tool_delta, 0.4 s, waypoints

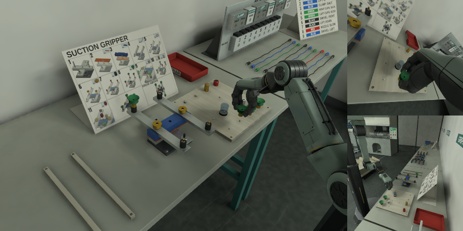R 286 590 797, 0 100 7, -39 -6 92, 24, tips 20 33 148, 30 76 150, 8 76 150, -13 50 73. Base. Camera 669, 4 62 78, 100 -6 0

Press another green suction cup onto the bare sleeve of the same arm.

R618436434506500477485t501504499i500498499m500498499r500500500 B500500500
